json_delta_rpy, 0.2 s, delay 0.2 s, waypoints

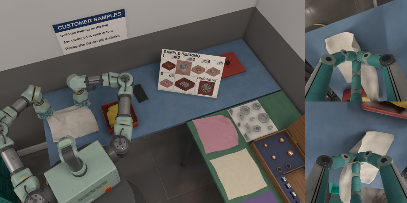R 499 -217 144, 1 -1 -100, -81 58 -2, 2, tips 0 -11 144, 8 3 143, -7 4 142. L 560 1 151, 2 0 -100, 100 -7 1, 2, tips 0 10 144, 7 -3 143, -8 -4 143. Base. Camera -461 -34 1560, 43 -32 -84, -59 -81 1

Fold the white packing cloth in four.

{"right": {"position": {"x": 25.4, "y": -8.3, "z": -25.7}, "rotation": {"roll": 0.1, "pitch": 0.0, "yaw": 0.0}, "grip": 0.00, "thumb": {"thumb_x": 0.0, "thumb_y": 13.3, "thumb_z": -7.6}, "index": {"index_x": -16.1, "index_y": -7.1, "index_z": -10.5}, "middle": {"middle_x": 14.6, "middle_y": -8.6, "middle_z": -9.8}}, "left": {"position": {"x": 25.9, "y": -7.1, "z": -24.7}, "grip": 0.00, "thumb": {"thumb_x": 0.0, "thumb_y": -12.1, "thumb_z": -7.4}, "index": {"index_x": -16.9, "index_y": 9.0, "index_z": -11.5}, "middle": {"middle_x": 17.0, "middle_y": 9.5, "middle_z": -12.1}}, "base": {"forward": 0.1, "left": 0.1, "turn_left": 0.0}}
